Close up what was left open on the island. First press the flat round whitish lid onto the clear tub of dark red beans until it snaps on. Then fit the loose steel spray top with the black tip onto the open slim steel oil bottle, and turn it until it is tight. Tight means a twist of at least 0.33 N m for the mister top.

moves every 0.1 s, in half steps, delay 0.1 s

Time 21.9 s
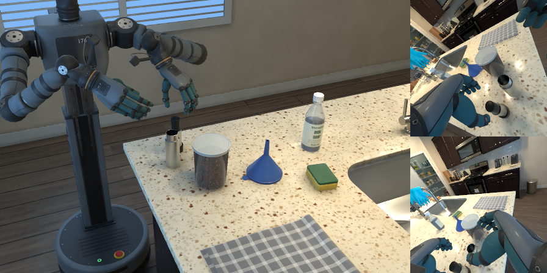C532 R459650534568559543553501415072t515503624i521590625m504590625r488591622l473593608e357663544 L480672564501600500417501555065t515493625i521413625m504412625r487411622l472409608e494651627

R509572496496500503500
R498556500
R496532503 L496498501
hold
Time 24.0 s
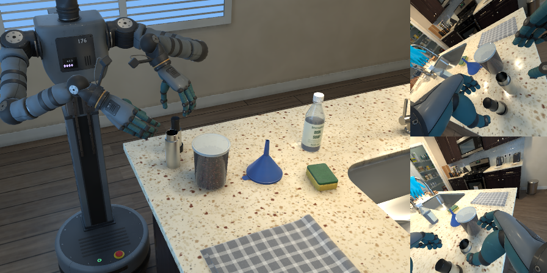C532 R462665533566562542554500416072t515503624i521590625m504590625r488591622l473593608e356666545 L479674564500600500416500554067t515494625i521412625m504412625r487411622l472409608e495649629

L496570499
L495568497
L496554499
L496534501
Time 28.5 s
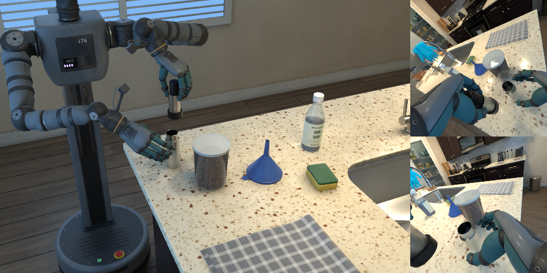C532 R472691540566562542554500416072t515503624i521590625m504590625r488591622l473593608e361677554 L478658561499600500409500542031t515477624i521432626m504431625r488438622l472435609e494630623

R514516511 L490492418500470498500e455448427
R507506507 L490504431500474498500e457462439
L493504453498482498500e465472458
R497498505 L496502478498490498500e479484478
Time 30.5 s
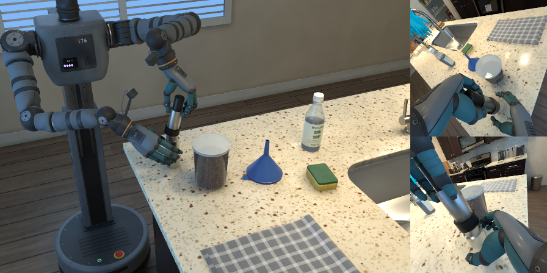C532 R476695542566562542554500416072t515503624i521590625m504590625r488591622l473593608e366678556 L481663542478597495404479517031t516477624i521431626m504431625r488438622l472435609e488619613

L485500499502500489500
L484500499501502485500
L484502499503504483500t501480495i499513496
L484504499503504483500
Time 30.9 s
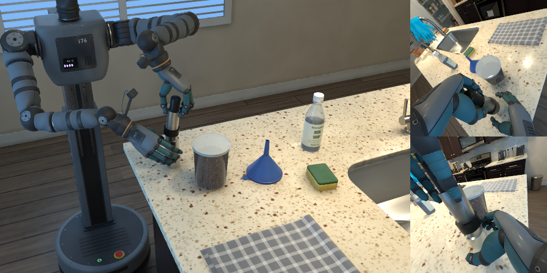C532 R476695542566562542554500416072t515503624i521590625m504590625r488591622l473593608e366678556 L479663542487599497402488518031t516477624i521431626m504431625r488438622l472435609e487618611

L485504499503504483500
L490504500502502487500
L492504502501502494500
hold
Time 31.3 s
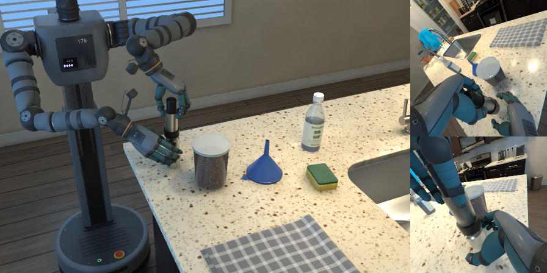C532 R476695542566562542554500416072t515503624i521590625m504590625r488591622l473593608e366678556 L477665541497600498402498520030t516477624i521432625m504431625r488438622l472435609e485617607

hold
hold
hold
Rt500505500i500496500m500497500r500497500l500498501 L496500501t501475493i499515496m500509497
Rt500507500i500494500m500495500r500495500l500496501 L496504501t503463486i499522493m500513496
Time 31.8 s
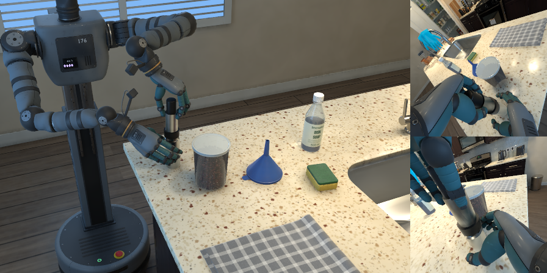C532 R476695542566562542554500416072t515503624i521590625m504590625r488591622l473593608e366678557 L477665541498600499402498520030t516477624i521432625m504431625r488438622l472435609e485617607

Ri500494500m500495500r500495500l500495501 L498506502502500498500t503461484i499523492m501513495
Rt500506500i500494500m500495500r500495500l500495500 L498506502t504460484i499525491m501515495r500501500l500502500
Rt500505500i500495500m500495500r500495500l500495500 L496506503
Rt500504500i500495500m500495500r500495500l500495500 L496504501
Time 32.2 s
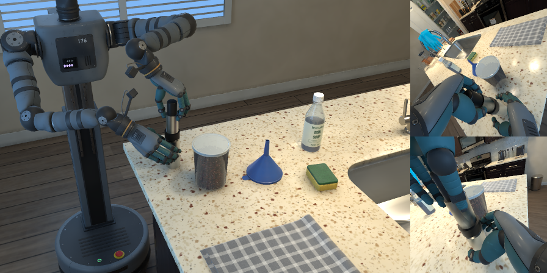C532 R476695542566562542554500416057t515511624i521582625m504584625r488584622l473586609e366678557 L478667541499600499402499520029t515476624i521431625m504431625r488438622l472436609e485618607

Rt500504500i500495500m500495500r500495500l500494500 L496504503
Rt500504500i500495500m500495500r500495500l500495500
Rt500504500i500495500m500495500r500495500l500495500
Rt500504500i500500501m500495500r500495500l500495500
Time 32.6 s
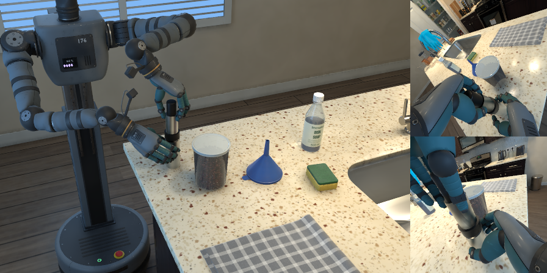C532 R476695542566562542554500416046t515516624i521577625m504578625r488578622l473579609e366678557 L477667541499600499402499520029t515476624i521432625m503431625r488438622l472437609e485618607

Rt500504500i500501500m500495500r500495500l500495500
Rm500500499r500495500l500495500
Rt501505499i500495499m500497499r500495500 L498504502500502500500
Rt502521496i500486498m500493498r500497500 L496504503500518500500
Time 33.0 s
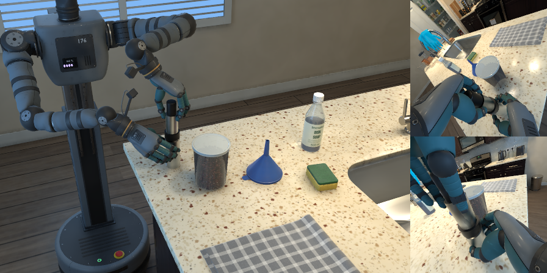C532 R476695542566562542554500416043t515519624i521577625m504576625r488572622l473573609e366678557 L477667541499600499402499521029t515476624i521432625m503431625r488439622l472437609e485618607

Rt503535489i499479495m500488497 L496504503500538500500
Rt504539485i499477494m500487496 L496504503500562500500
Rt504539485i499476494m501485496r500498500l500499500 L494504503500582502500e532514561
Rt504539485i500475493r500494498l500498500 L495504505500590502500
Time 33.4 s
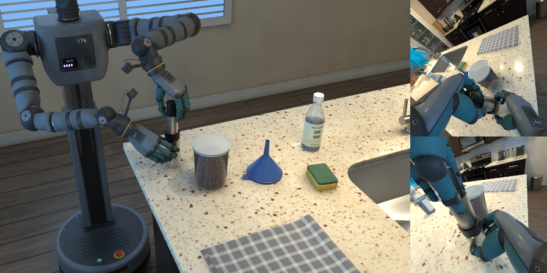C532 R476695542566562542554500416038t515522624i521575625m503575625r488570622l473572609e366678557 L477667541498600499415499553029t516476624i520432625m503431625r488439622l472437609e488620613

Rr500493498 L495504505500592500500
L495504505500592500500
L495504505500590500500
L497504505500590500500
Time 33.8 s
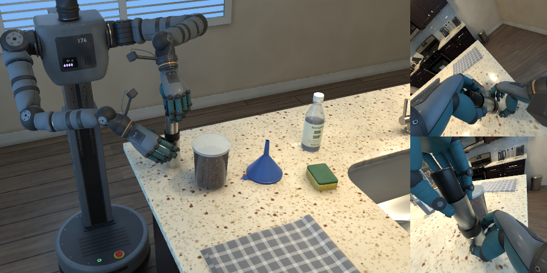C532 R476695542566562542554500416038t515522624i522574625m504575625r487567621l473570609e366678557 L477667542498600501468498595029t516476624i520432625m503431625r488439622l472437609e494624626

L497504505500588500500e504514507
L497504507500586500500
L497504507500586500500
L499504504500588500500
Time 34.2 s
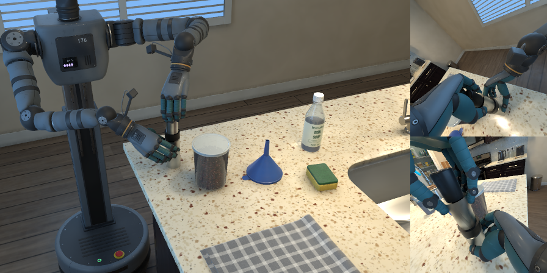C532 R476695542566562542554500416038t515521624i522574625m504574625r487567621l473570609e366678557 L477667542499600502533499594029t516476624i520432625m503431625r488439622l472437609e495628629

L499504504500590500500t502461483
L499504504500592500500
L499504504502592500500e465500415
Rt503540483r501497500 L499504504502592498500
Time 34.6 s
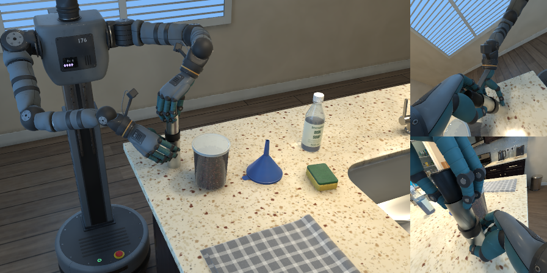C532 R477695542566562542554500416038t516521624i522574625m504574625r487567621l473570609e366678557 L477667543500600501585499553029t516475624i520431625m503431625r488439622l472437609e493631618

L499504504500590498500
L497504505500562500500
hold
Rt503540484r500495499
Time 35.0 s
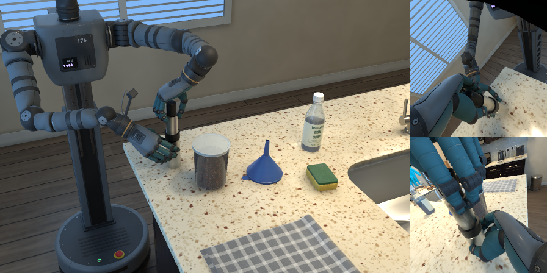C532 R476695542566562542554500416038t516522624i522574625m504575625r488568622l473570609e366678557 L477667543500600501600500503029t516475624i520431625m503431625r488439622l472437609e483629601

hold
Lt501466487i500522493m501514495
L496504503t500485496i500509498m501506498
Lt500501500i499500500m500499500
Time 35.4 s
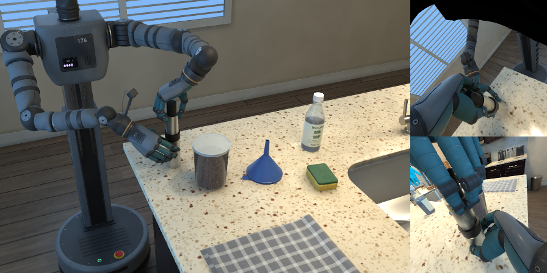C532 R476695542566562542554500416038t515522624i522574625m504575625r487567622l473570609e366678557 L478667543501600501600499503029t516475624i521431625m503431625r488439622l472437609e483629600

Lt500501500i499499500r500499500l500499500
Lt500501500i499498500m500498500r500497500l500497500
Lt500501500i500498500m500498500r500496500l500496500
Lt500504500i500496500m500496500r500494500l500494500
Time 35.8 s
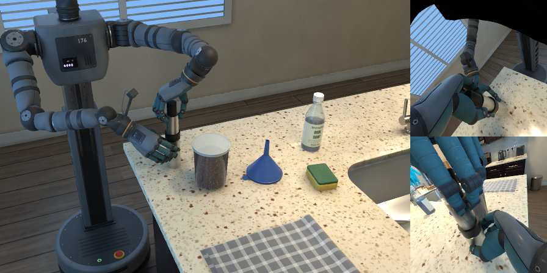C532 R477695542566562542554500416038t515522624i522574625m504575625r487567622l473570609e366678557 L478667543501600501600499503034t516478624i520429626m503428626r488437622l472435609e483629600

Lt500510500i501490500m500490500r500486500l500487500
Lt500511500i501488500m501488500l500485500
Rt502540484r501496499 Li500493500m501493500r500488500l501489500
Lt500503500i500498500r500493500l501493500
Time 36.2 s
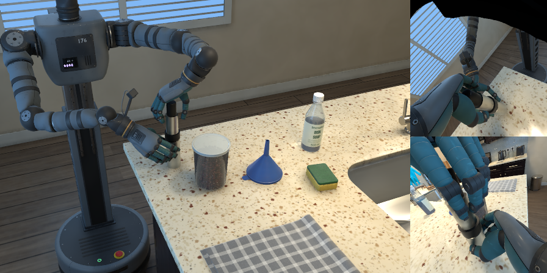C532 R476695542566562542554500416038t515522624i522574625m504575625r487567622l473570609e366678557 L478668543501600501600499503055t516488624i521418626m504417626r488423622l472420610e483630600

Lm500501500
hold
L496498503
L496496501498498502500
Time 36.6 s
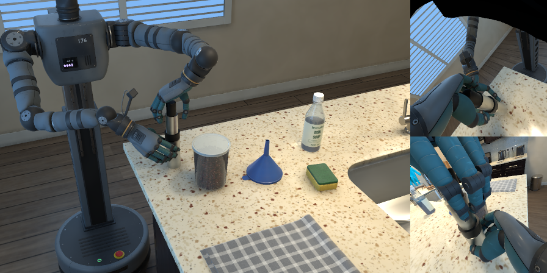C532 R476695542566562542554500416038t515522624i522574625m504575625r487568622l473570609e366678557 L478668543501600501600499503057t515489624i521418626m504417626r487418622l473415610e483630600

L494496501498472502500
L494498503498436500500e544504569
L495498505498416500500
L494498503500410500500
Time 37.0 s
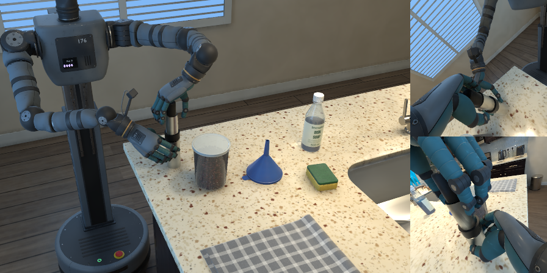C532 R476695542566562542554500416038t515522624i522574625m504575625r488568622l473570609e366678557 L478667543500600500594500534057t515489624i521418626m504418626r487418622l473415610e488630608

L494498501500408500500
L494498499498410500500
L494498499498412500500e510484553
L494498501500414502500
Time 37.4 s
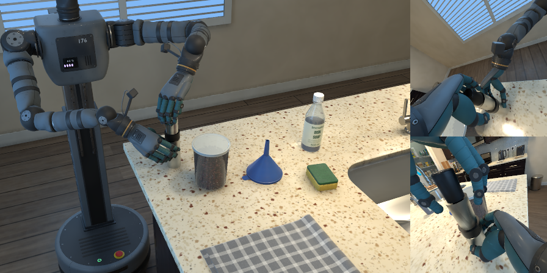C532 R476695542566562542554500416038t515522624i522574625m504575625r488568622l473570609e366678556 L477667542501600500551499586057t515489624i521418626m504418626r487418622l473415610e495630625

L496498501500418502500
L496500499500418500500
L496498499500416500500
L496498499498412500500
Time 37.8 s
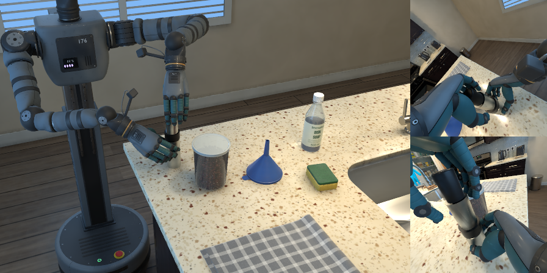C532 R476695542566562542554500416038t515522624i522574625m504575625r488568622l473570609e366678556 L477667542500600501490499599057t515489624i521418626m504418626r487418622l473415610e495626630

L498500500498410500500
L498498498500408500500e478472439
L498498498500408500500
L500498500500410500500
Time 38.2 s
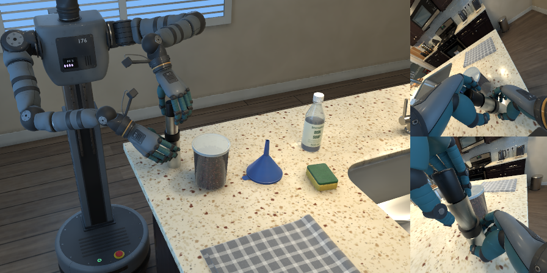C532 R476695542566562542554500416038t515522624i522574625m504575625r488568622l473570609e366678556 L477667542500600500429500571057t515489624i521418626m504418626r487418622l473415610e492621622

L498500502500424500500
Rt504540484i498475493r501495499 L496500501500458500500
hold
L498498502
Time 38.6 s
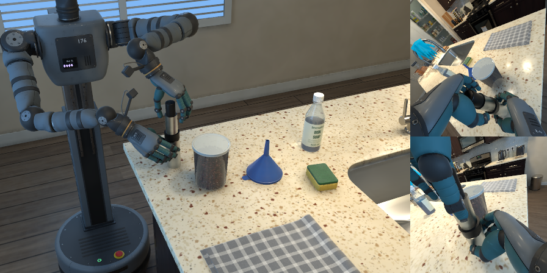C532 R476695542566562542554500416038t515522624i522574625m504575625r488568622l473570609e366678557 L477667541500600500406500533057t515489624i521418626m504418626r487418622l473415610e486619610

hold
hold
Lt500498500i500501500m500502500r500502500
Lt500494500i500504500m500505500r500505500l500503500
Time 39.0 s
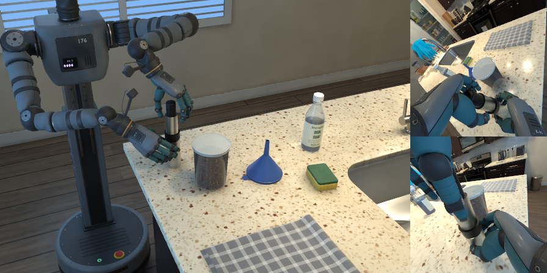C532 R476695542566562542554500416038t515522624i522574625m504575625r488568622l473570609e366678556 L478667542500600500406500533056t515489624i521418626m504418626r487418622l473415610e486619610

Lm500505500
Lt499495500i500505500m500506500r500505500l500503500
Lt499496500i500505500m500506500r500505500l500503500
Lt500496500i500506500m500506500r500506500
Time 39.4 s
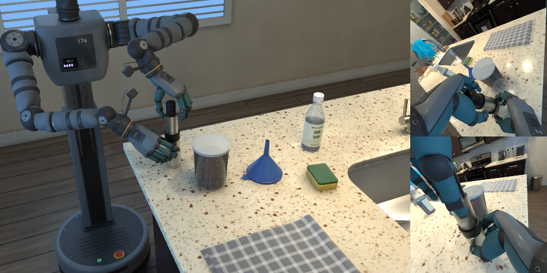C532 R476695542566562542554500416038t515522624i522574625m504575625r488568622l473570609e366678556 L477667542500600500406500534045t515483624i521422626m504424626r488424622l473419610e486619610

Lt500496500i500506500m500506500r500506500l500503500
Lt500496500i500506500m500506500r500506500l500503500
Lt500496500i500507500m500506500r500506500
Lt500501500i500507500m500503500r500506500l500503500
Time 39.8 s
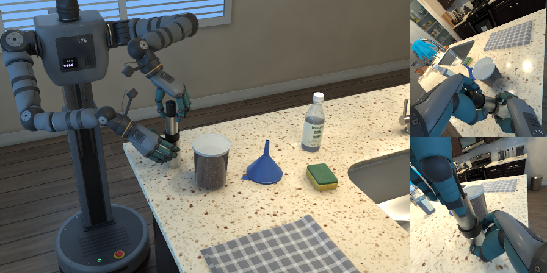C532 R476695542566562542554500416038t515522624i522574625m504575625r488568622l473570609e366678556 L477667542500600500406500534034t515480625i521430626m504431626r488431622l473423610e486619610

Lt500494499i500504499m500502499r500505500l500506500
Lt502477494i500510496m500505497l500511500
Lt504462487i499517494m501509496l500510500
Lt503469490i499515495m501508497
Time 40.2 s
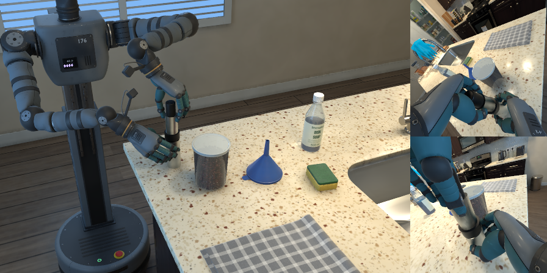C532 R476695542566562542554500416038t515522624i522574625m504575625r488568622l473570609e366678556 L478667542500600500406500534031t515478624i521431625m504432625r488437622l473431610e486619610

Li499517495m501510497r500501500l500503499
Li499518495
Lt503471490m500511496
hold
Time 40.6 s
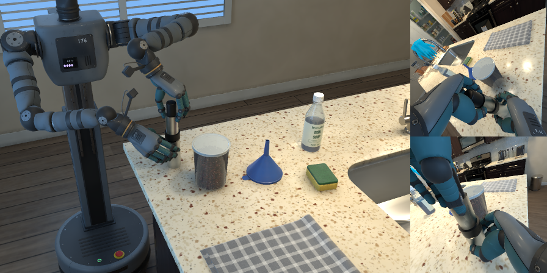C532 R476695542566562542554500416038t515522624i522575626m504575625r488568622l473570609e366678556 L477667542500600500406500534030t515476624i521431626m504432626r488438622l473436609e486619610

Lt503470490i499520494
Lt503467488i499521493m501512496
Lt504465487i499523493m501513496
L496500503500516500500t504464486m501513495e504498509
Rm500487497 L496502503500536500500i499523492
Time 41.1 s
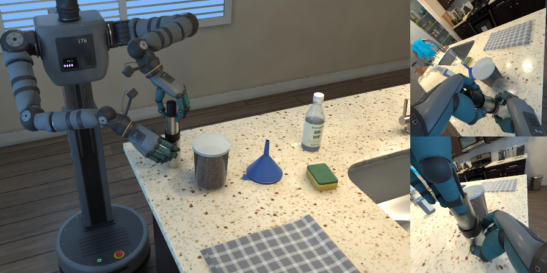C532 R476695542566562542554500416038t515522624i522575626m504575625r488568622l473570609e366678556 L477667542500600500406500534030t515476624i521431626m503432626r488438622l473436609e486619610

L496504503500560500500t504463485i499524492m501513495
L496504503502580500500t503461484i500525491
L497504505502590500500i500525491
L495504505500592502500e522522559
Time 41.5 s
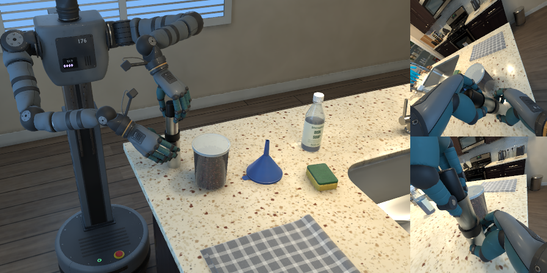C532 R476695542566562542554500416038t515522624i521575626m504575626r488568622l473570609e366678556 L477667542500600500428500570029t516476624i521431626m503432625r488438622l473436609e491621619

L495504505500590502500m501514495
L496504503500586500500
L496504503500584500500
L497504505500584500500
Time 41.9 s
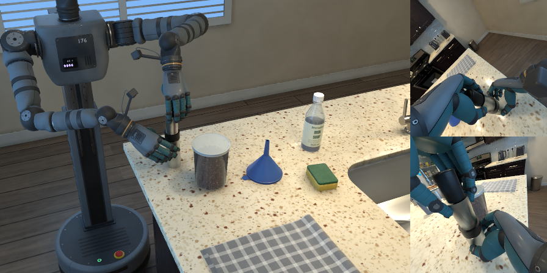C532 R476695542566562542554500416038t515522624i521574626m504575626r488568622l473570609e366678556 L477667542500600500488500599029t516476624i522431626m503432625r488438622l473436609e495625630

L497504505500578500500
L496502503500560502500
L494502503500548502500
L495504505500544500500
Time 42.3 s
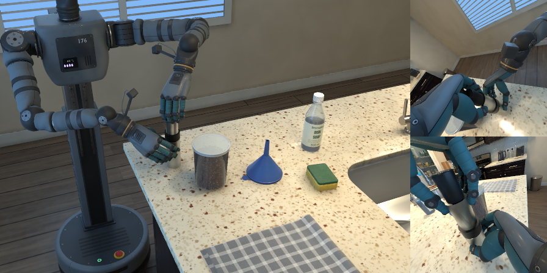C532 R476695542566562542554499416038t515521624i521574625m504574626r488567622l473570609e366679557 L478667542500600500542500591029t519476624i521430626m503433625r488438622l473436609e495629628

L495504505502542500500t497462484i499526491m502512495e492498471
L495504505502542500500
L494504503502544500500t493463484
Rt502541483r501497499 L495504505502544500500
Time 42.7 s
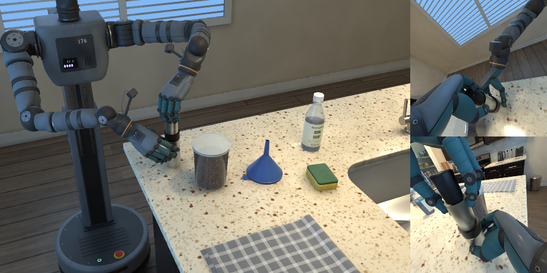C532 R476695542567562541553499415038t516521624i521574625m504574625r488567622l473570609e366679557 L478667542500600499567500574028t523475624i520430626m503434625r488438622l473436609e494629623

L493504505502538500500t491463484m501511496
hold
Lt489463484
hold
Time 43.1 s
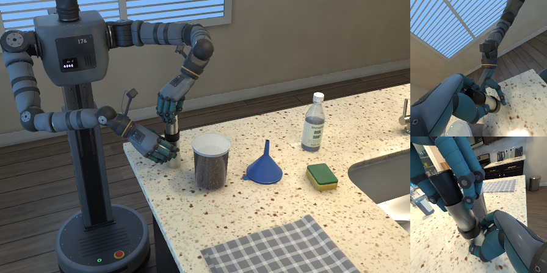C532 R476695542567562541553499415038t517520624i521573625m504573625r488566621l473570609e365679557 L478667542500600499582500557028t524475624i520430626m503434625r488438622l473436609e492630618

Lt487463484
L495504505502512500500
L495504505502526500500
Rt500542483i499477493m501490498 L493504505502530502500t486463484
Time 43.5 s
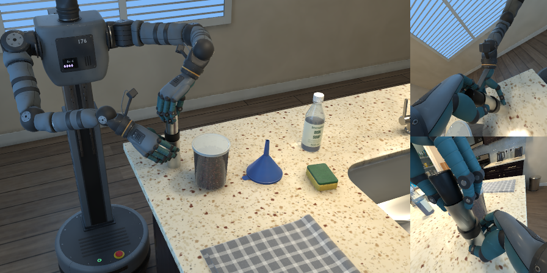C532 R476695542567562541553499415038t517520625i521573625m504573625r488566621l473570609e365679557 L478667542500600499584500555028t523475624i520430626m503434625r488438622l473436609e492630617

L493502505502520502500
hold
hold
Rt499535488i500482496m501492498 L495502507502498500500t492468488i500522493m501510496
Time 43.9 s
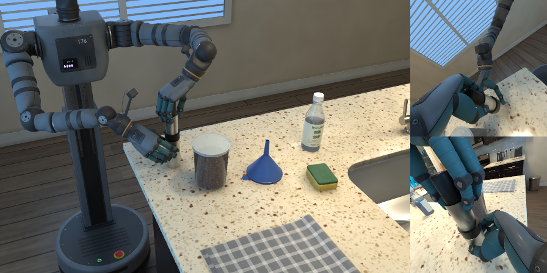C532 R476695542567562541552499415038t517520625i519573625m504573625r489566621l473570609e366679557 L478667542499600499589501545028t522475624i520430626m503434625r488438622l473436609e491630614

Rt499514497i500493499m500497499r500499500 L495500505502490500500t494488497i500509498m501504499
Rt500499500i500501500m500501500r500501500 Lt500501500i500499500m500499500
Rt500499500i500501500l500502500 L495498505502500500500t500501500r500498500l500498500
Rt500499500i500502500m500502500r500502500l500503500 L494486503t500501500i500498500m500498500r500497500l500497500
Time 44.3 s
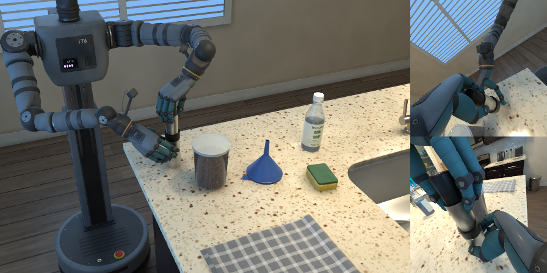C532 R477695542567562541553499415041t517518625i519574625m504574625r489566621l473570609e366679557 L478667542499600499587501550030t522476624i520429626m503433626r488438622l473436609e492630616

R494498503t500499500i500502500m500502500r500503500l500504500 L494468503t499501500i500498500m500498500r500497500l500497500
R489490498t500496499i500505500m500505500r500507500l500506500 L494442503500500498500t499505500i500496500m500495500r500494500l500494500
R482480493t499490499i501510500m500510500r500513500l500510500 L497424505t496510500i501491500m501489500r500486500l500486500e487462484
R471464485t499488499i501515500m500514500r500515501l500515500 L506420509495500495500t495513500i501487500m501486500l500483501
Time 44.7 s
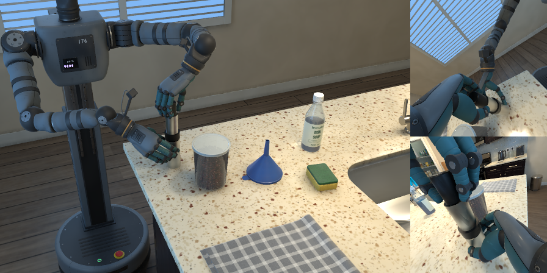C532 R476694542566562542554500416046t517516625i519577625m504577625r488570621l473575609e365679556 L478661543500600500587500549036t522479624i520426626m503430626r488434622l473432609e491628615

R459452479t499489500i501514500m500513500r499516500 L518428517490500490500t495514500i501485499m501484499r500484500l501484500
R448446472t499494500i501507500m500506500 L532450528482500483500i500491499r500486499
R438444465i501500500m500501500l500504499 L541470535478500480500t498505500i500497500
R431444461i501497500 L546480538477500478500i500501500l500499500
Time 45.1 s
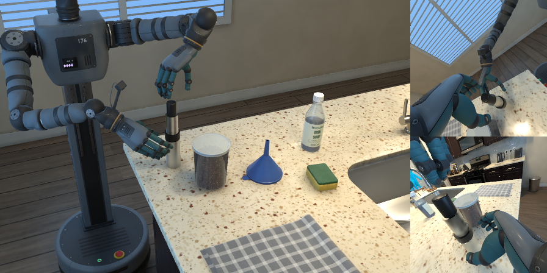C532 R468685536566562542554500416074t516503624i520593625m504591625r488589621l472590609e358675551 L482646546507599492587498549068t517494624i521410625m504412625r487415622l473413609e491621618

R428446457 L546480538477500476500r500499500
R428448455i500499500 L544480536475500476500t499500500l500499500
R431452459t500501500 L544482536477500478500l500498500
R448462472e472484491 L546482536477500478500
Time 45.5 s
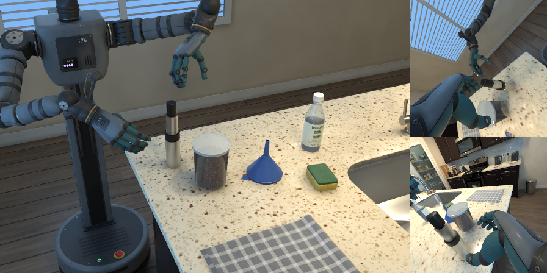C532 R453673527566562542554500416073t515503624i521590625m504591626r488591621l473591608e346669546 L494641553524593474586492550070t516496624i521411625m504410625r487410621l473411609e495623632

R466476482e487492496 L543484534478500480500l499498499
R482490493 L532486526483500485500
R493496497 L520490517490500490500
hold
